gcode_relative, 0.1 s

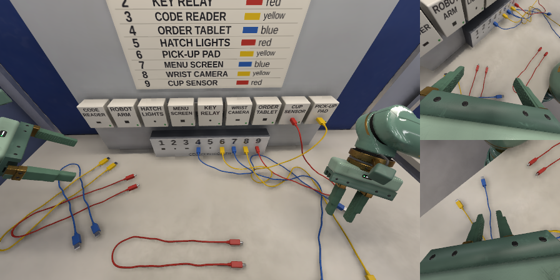R 301 -319 121, -44 24 -87, 46 89 1, 28. L 424 316 216, 29 -57 -77, -89 -45 0, 110. Base. Head -3 44. Camera 170 -4 503, 72 -4 -70, -5 -100 0

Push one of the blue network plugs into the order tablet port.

T1 G91 G1 X-1.1 Y-7.5 Z-2.2 A0.3 B-0.1 C3.9 S31.0
